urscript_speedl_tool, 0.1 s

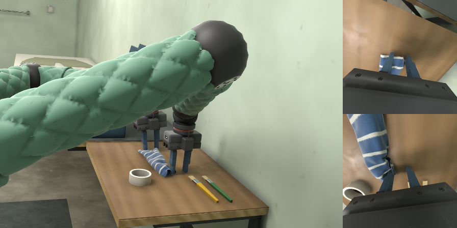R 73 460 1146, 0 100 0, 91 0 42, 35. L -25 458 1327, 12 99 6, 90 -13 41, 32. Camera 476, 3 24 97, 99 -11 0

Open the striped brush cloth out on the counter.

speedl(in_tool([0.001, -0.004, 0.003, 0.00, 0.00, 0.00]), a=5) # right
rq_move(183) # right
speedl(in_tool([-0.001, -0.008, 0.000, 0.00, 0.00, 0.00]), a=5) # left
rq_move(174) # left
